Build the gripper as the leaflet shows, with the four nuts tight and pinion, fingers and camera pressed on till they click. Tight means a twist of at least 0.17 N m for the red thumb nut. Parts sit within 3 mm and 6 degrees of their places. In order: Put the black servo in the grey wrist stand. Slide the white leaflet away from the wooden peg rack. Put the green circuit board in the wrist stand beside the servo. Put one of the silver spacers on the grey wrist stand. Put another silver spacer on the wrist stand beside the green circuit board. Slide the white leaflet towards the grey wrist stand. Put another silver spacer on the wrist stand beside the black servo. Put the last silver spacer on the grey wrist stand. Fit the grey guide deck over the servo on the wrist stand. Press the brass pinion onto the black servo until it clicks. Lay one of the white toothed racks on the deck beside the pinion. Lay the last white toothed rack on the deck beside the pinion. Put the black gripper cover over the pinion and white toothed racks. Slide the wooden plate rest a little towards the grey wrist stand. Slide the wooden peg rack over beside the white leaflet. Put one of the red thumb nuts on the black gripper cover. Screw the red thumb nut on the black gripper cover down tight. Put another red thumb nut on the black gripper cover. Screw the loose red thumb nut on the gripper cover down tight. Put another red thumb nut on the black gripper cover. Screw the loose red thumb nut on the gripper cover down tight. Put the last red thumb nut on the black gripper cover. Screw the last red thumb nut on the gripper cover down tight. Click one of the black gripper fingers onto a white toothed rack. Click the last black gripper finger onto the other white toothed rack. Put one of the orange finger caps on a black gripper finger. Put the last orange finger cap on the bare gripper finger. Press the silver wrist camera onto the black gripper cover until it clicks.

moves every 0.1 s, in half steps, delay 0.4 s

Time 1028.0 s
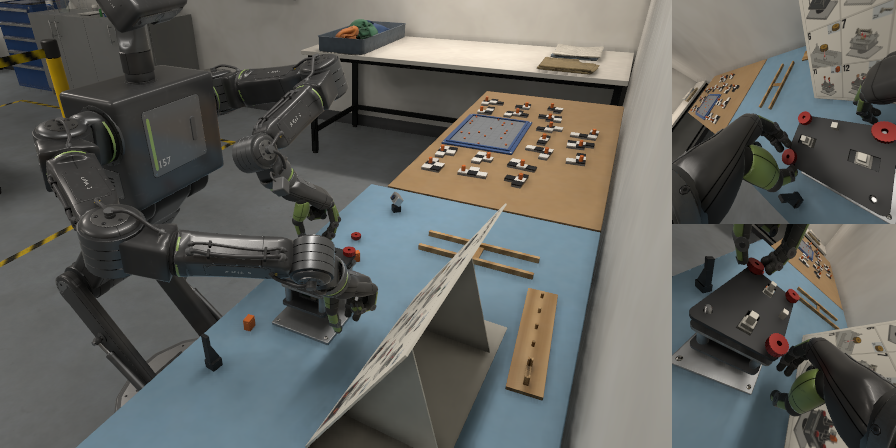C530 R498655424501600501558499582029t515525625i524569626m506569626r490540566l479539560e412598403 L484636466500600500414500449025t515473624i524434626m506433625r490460566l479461559e484568522

L497500503t501492497i499506498m500504498r500499498l500500498
L499500504500516500500t501490496i499508498m500506498r500500497e508510509
L499500504500538500500t501490497l501500497
L499498504500562500500r500500497
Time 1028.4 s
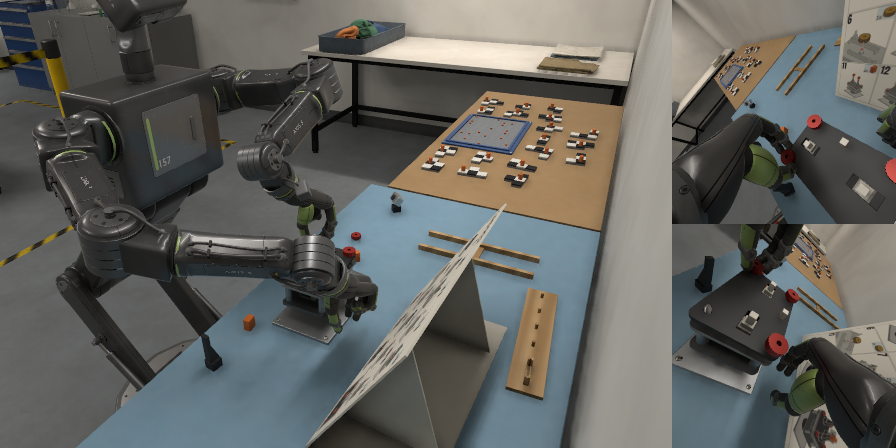C530 R498655424501600500558499582029t515525625i524569626m506569626r490540566l479539560e412598403 L484637466500600500424500435020t515470625i524435625m506434625r490460566l479461559e484572520

L499498504500582500500t500492498m500503499r500500497l501499498
L499498504500592500500l500500498
L499498504500594500500t500490498r500500497l500500498e528484570
L499498504500594500500t500489497i498507498m500504499l500500498
